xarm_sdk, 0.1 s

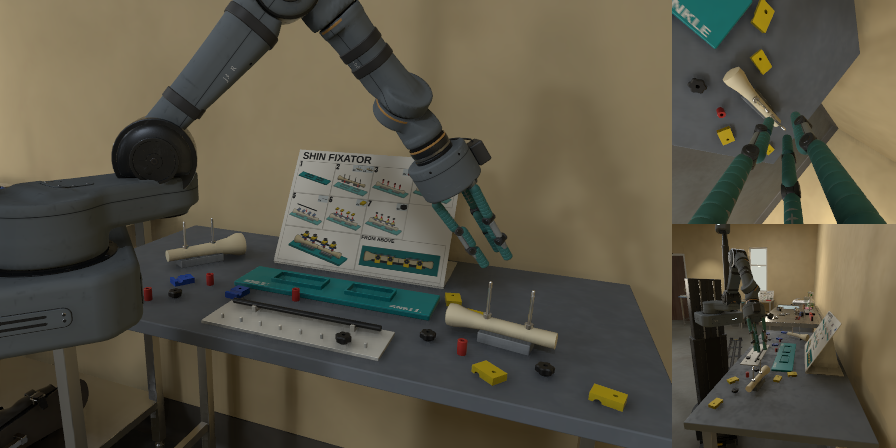R 713 -58 1013, 54 -20 -82, 69 66 29, 32. Base. Camera 109 -679 1273, 43 87 -26, 90 -44 2
arm.set_servo_cartesian([713.3, -58.0, 1012.6, 160.3, 29.6, 123.7])
arm.set_gripper_position(212)
base.move(0.0, 0.0, 0.0)

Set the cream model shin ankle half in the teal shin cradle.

arm.set_servo_cartesian([715.0, -64.9, 1012.0, 163.0, 24.6, 124.1])
base.move(-0.1, 0.0, 0.0)
